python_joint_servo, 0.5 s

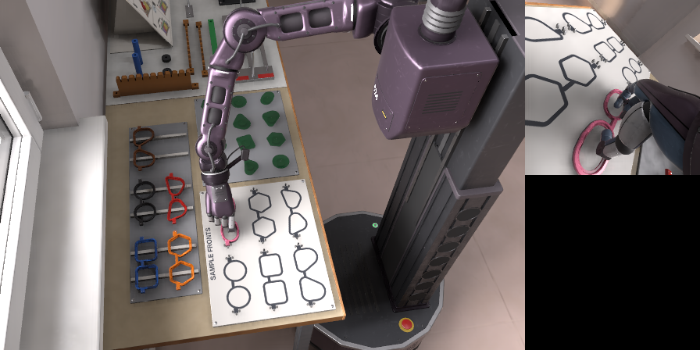R joints 89 6 -145 77 2 18 79, 459 46 4, -1 -1 -100, -6 100 -1, 24, tips 13 14 91, 14 64 91, 5 37 60, -8 34 54, -18 33 48. Torso joints 711. Base. Camera 480 706 1119, -9 -57 -82, -99 15 1
arm.servo_j([1.551, 0.112, -2.525, 1.340, 0.038, 0.319, 1.387])
arm.gripper.move(0.024)
arm.move_thumb(0.013, 0.014, 0.091)
arm.move_index(0.014, 0.064, 0.091)
arm.move_middle(0.005, 0.037, 0.060)
arm.move_ring(-0.008, 0.034, 0.054)
arm.move_little(-0.018, 0.033, 0.048)
torso.move(0.711)
base.move(0.000, 0.000, 0.000)

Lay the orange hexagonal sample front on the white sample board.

arm.servo_j([1.561, 0.112, -2.526, 1.347, 0.040, 0.321, 1.391])
arm.gripper.move(0.023)
arm.move_middle(0.005, 0.037, 0.062)
arm.move_ring(-0.008, 0.034, 0.055)
arm.move_little(-0.018, 0.033, 0.050)
